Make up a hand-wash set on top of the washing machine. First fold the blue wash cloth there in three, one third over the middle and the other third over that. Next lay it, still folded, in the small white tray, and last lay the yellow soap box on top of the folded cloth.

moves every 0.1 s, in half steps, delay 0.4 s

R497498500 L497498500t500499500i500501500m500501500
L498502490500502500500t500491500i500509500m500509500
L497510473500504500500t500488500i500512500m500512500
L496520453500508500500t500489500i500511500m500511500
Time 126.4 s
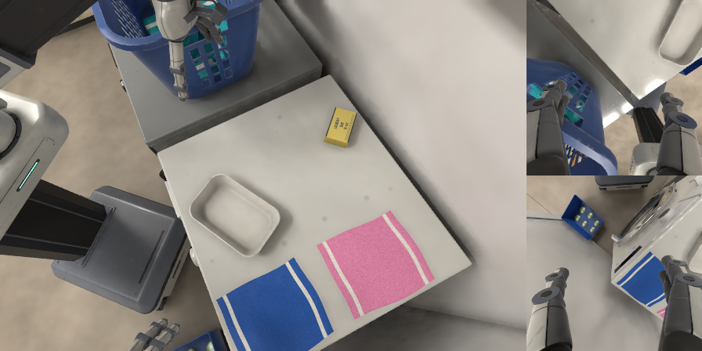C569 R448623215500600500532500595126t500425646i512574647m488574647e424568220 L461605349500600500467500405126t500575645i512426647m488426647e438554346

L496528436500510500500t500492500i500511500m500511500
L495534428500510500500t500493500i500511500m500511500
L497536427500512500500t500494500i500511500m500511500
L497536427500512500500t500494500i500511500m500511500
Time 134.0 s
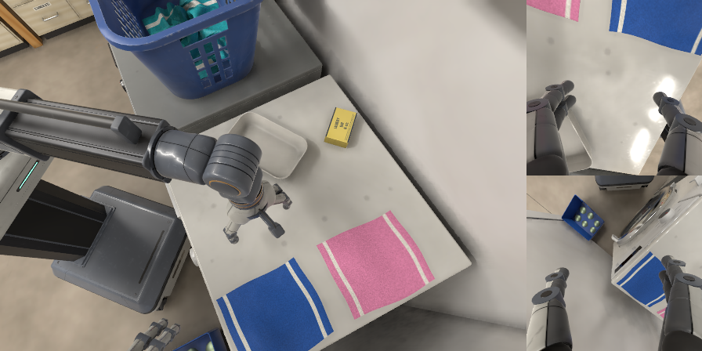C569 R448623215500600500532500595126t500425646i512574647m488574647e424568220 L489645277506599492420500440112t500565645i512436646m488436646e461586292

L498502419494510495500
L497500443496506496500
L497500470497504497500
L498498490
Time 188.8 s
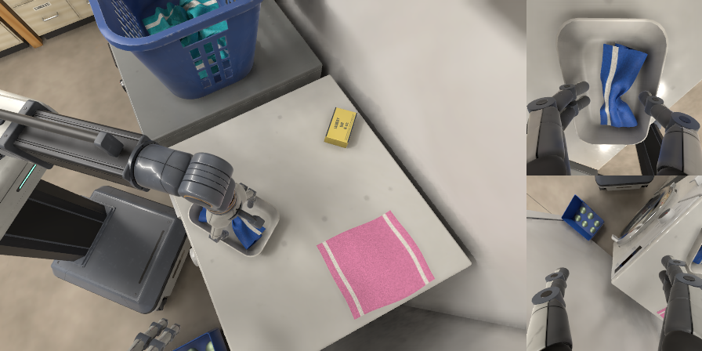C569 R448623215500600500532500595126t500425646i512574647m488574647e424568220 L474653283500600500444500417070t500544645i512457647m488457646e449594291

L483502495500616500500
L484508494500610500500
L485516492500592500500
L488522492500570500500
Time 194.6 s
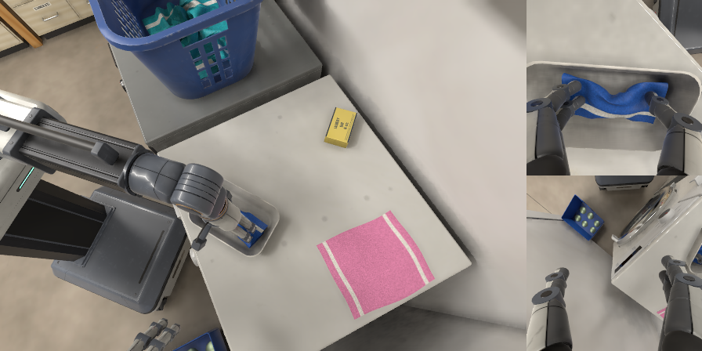C569 R448623215500600500532500595126t500425646i512574647m488574647e424568220 L469661282500600500413501549091t500554646i512445647m488448647e445600290

Li500501500
hold
hold
L497472500t500505500i500495500m500494500
L500446503500498500500t500510500i500491500m500490500
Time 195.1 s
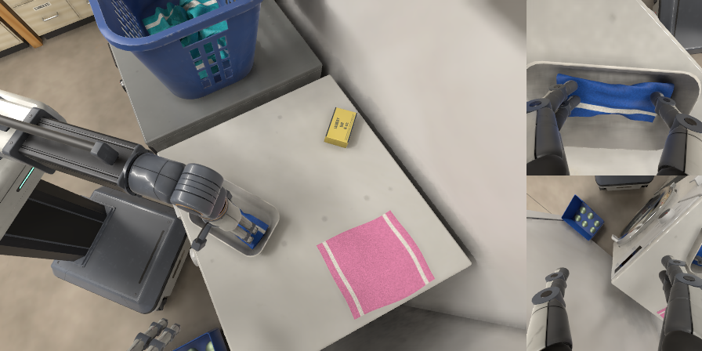C569 R448623215500600500532500595126t500425646i512574647m488574647e424568220 L469660282500600500413501549100t500559645i512441647m488442647e445600290

L512428514497490497500
L528430528495476493500t500505500
L549446547492460488500
L567468561489448485500
L574482570486442482500
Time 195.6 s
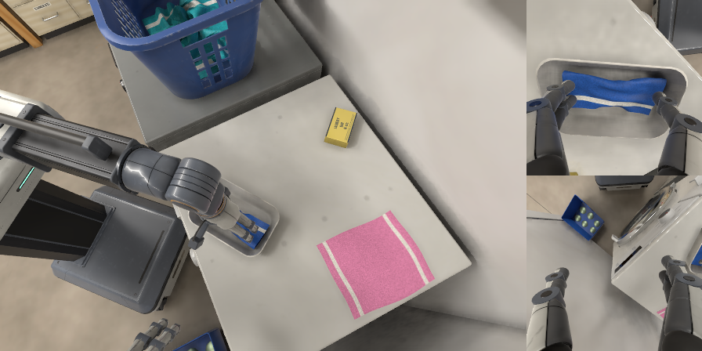C569 R448623215500600500532500595126t500425646i512574647m488574647e424568220 L469654282501600499412501548114t500566645i512435647m488435647e445596290

L574486570486440482500
L573488569485440481500
L572492566482442481500
L570496566476444481500
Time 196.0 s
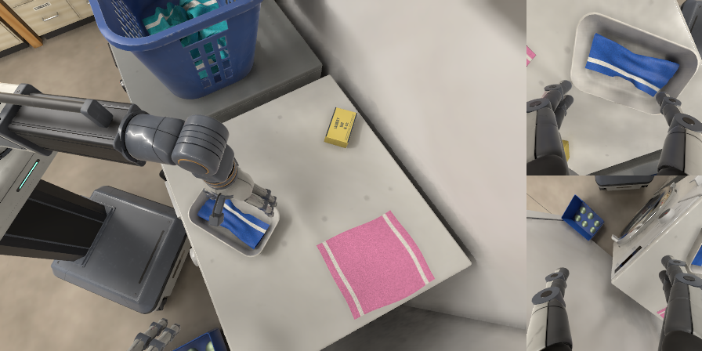C569 R448623215500600500532500595126t500425646i512574647m488574647e424568220 L481645292510599495403511520119t500569645i512433647m488432647e449587299

L568498565474444481500
L568500565471444482500
L570500563471446482500
L570502566471448482500
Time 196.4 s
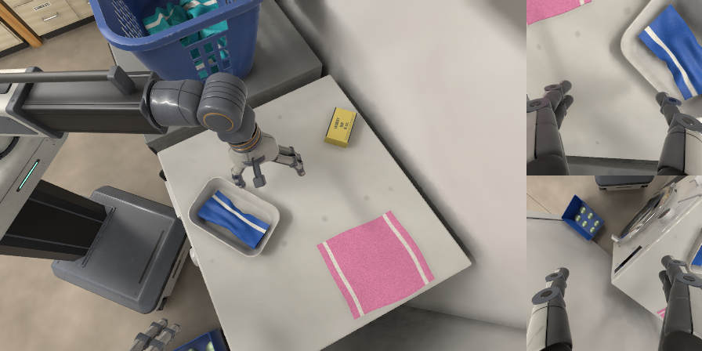C569 R448623215500600500532500595126t500425646i512574647m488574647e424568220 L496643306525596491405522477120t500569645i512433647m488432647e455587313

L571504567472452483500
L574510570469456483500
L578514571468460485500
L579514574467464483500
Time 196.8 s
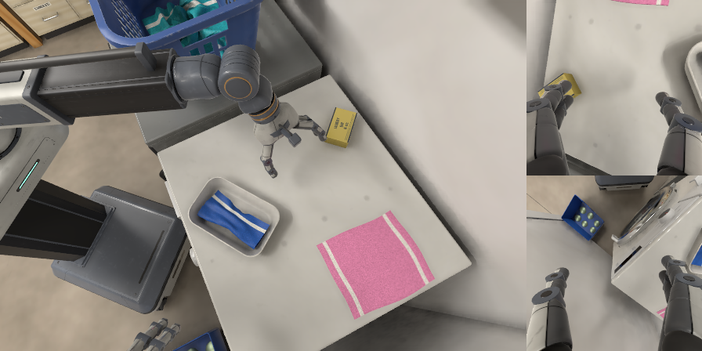C569 R448623215500600500532500595126t500425646i512574647m488574647e424568220 L511643319542590485425524438120t500569645i512433647m488432647e460590327

L576514571469466483500
L561510558475472486500
L543508539481480491500
L522502520490490493500
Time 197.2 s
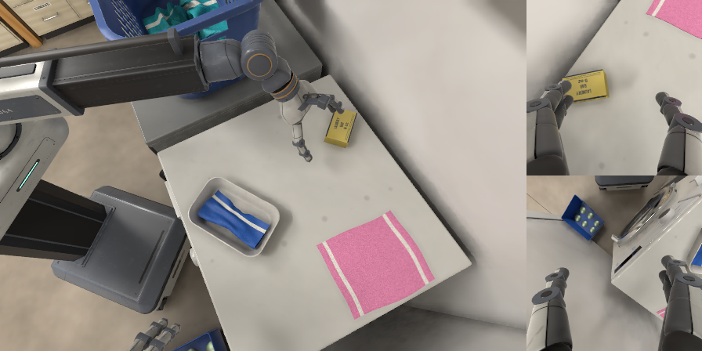C569 R448623215500600500532500595126t500425646i512574647m488574647e424568220 L527646334556581481450514415120t500569645i512433647m488432647e467596341

L506498508497496497500
hold
hold
hold
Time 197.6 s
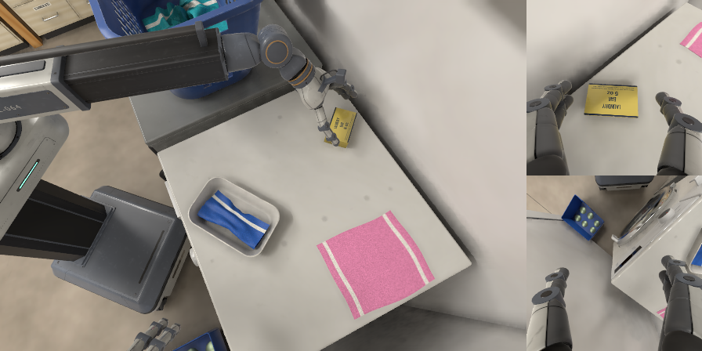C569 R448623215500600500532500595126t500425646i512574647m488574647e424568220 L539648345566572479467503406120t500569645i512433647m488432647e474603352

hold
L497508497500502497500
L498520496
L498530496
L500532497500502500500
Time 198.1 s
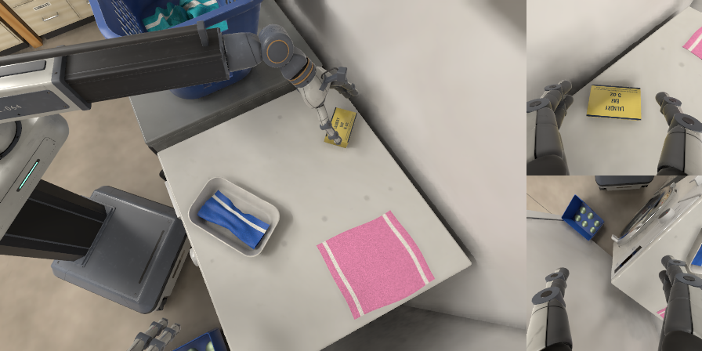C569 R448623215500600500532500595126t500425646i512574647m488574647e424568220 L540648345566572479468503405120t500569645i512433647m488432647e474604353

L499530499
L497526500
L497518500
L497510500
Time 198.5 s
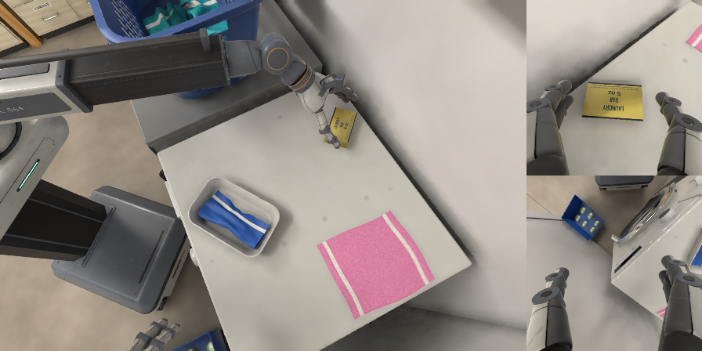C569 R448623215500600500532500595126t500425646i512574647m488574647e424568220 L540653344567571479467503406120t500569645i512433647m488432647e474608353

L497504500
hold
hold
hold
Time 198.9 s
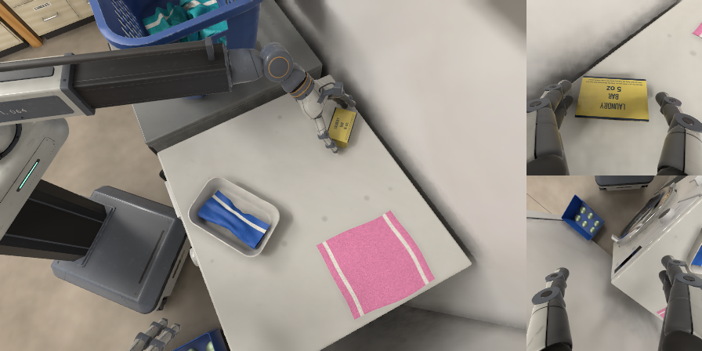C569 R448623215500600500532500595126t500425646i512574647m488574647e424568220 L540659344567571478466503406120t500569645i512433647m488432647e474613353

Lt500490500i500508500m500508500
Lt500487500i500512500m500512500
Lt500489500i500511500m500511500
Lt500493500i500511500m500511500
Lt500496500i500505500m500505500
Lt500498500i500500499m500505500
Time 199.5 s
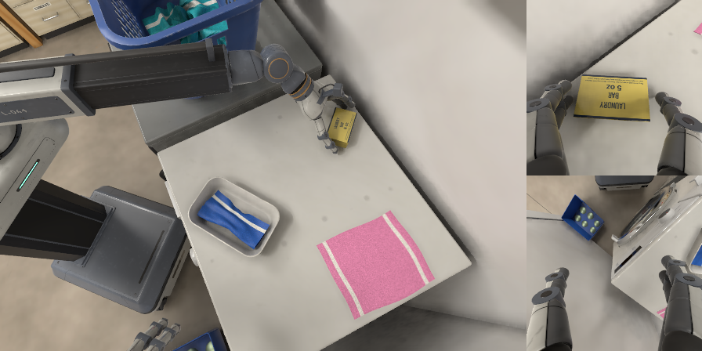C569 R448623215500600500532500595126t500425646i512574647m488574647e424568220 L540660344567571478466503406116t500567646i512435647m488434647e474614353

Lt500502501i500502500m500502500
Lt500496502i500507501m500506501
Lt500490502i500511501m500509501
hold
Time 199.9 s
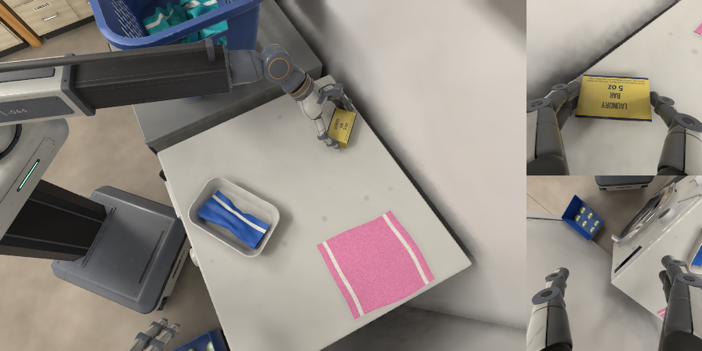C569 R448623215500600500532500595126t500425646i512574647m488574647e424568220 L540660344567571478466503406093t500556646i512446647m488446647e474614353

Lt500486500i500513500m500512500
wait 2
Lt500486500
hold
L497484500
L494462500
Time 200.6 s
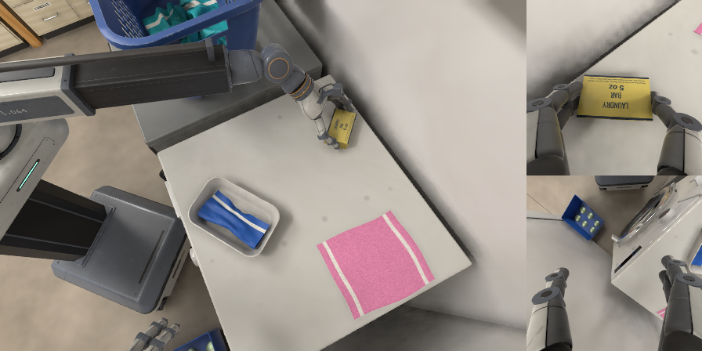C569 R448623215500600500532500595126t500425646i512574647m488574647e424568220 L540660344567571478466503406090t500556646i512449647m488449647e474614353

L484440491500504500500
L463428475500514500500
L444436454500524500500
L431454442499532499500
L425470434499536499500
L423474433500536500500
